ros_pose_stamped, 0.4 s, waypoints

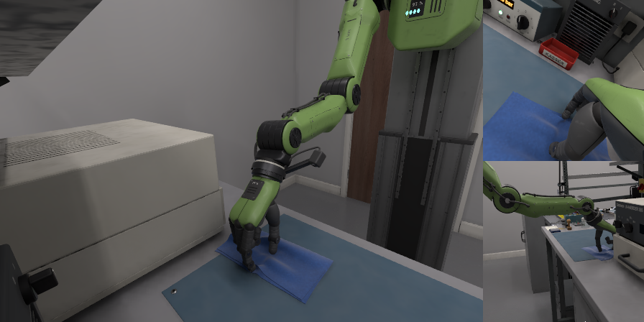R 658 -65 878, 0 12 -99, 100 4 0, 26, tips 15 18 124, 15 76 125, 6 43 74, -10 40 66. Camera 915 188 1182, -63 -71 -32, -73 68 -7
pose: {position: {x: 0.6584, y: -0.0647, z: 0.8775}, orientation: {x: -0.692, y: -0.719, z: -0.042, w: 0.042}}
gripper: {position: 0.0262}
thumb: {thumb_x: 0.0153, thumb_y: 0.0184, thumb_z: 0.1244}
index: {index_x: 0.0147, index_y: 0.0758, index_z: 0.1253}
middle: {middle_x: 0.0064, middle_y: 0.0434, middle_z: 0.0740}
ring: {ring_x: -0.0103, ring_y: 0.0399, ring_z: 0.0656}

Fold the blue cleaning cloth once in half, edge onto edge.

pose: {position: {x: 0.6573, y: -0.0638, z: 0.8773}, orientation: {x: -0.689, y: -0.722, z: -0.055, w: 0.029}}
gripper: {position: 0.0134}
thumb: {thumb_x: 0.0153, thumb_y: 0.0277, thumb_z: 0.1234}
index: {index_x: 0.0157, index_y: 0.0687, index_z: 0.1243}
middle: {middle_x: 0.0065, middle_y: 0.0434, middle_z: 0.0710}
ring: {ring_x: -0.0103, ring_y: 0.0399, ring_z: 0.0626}
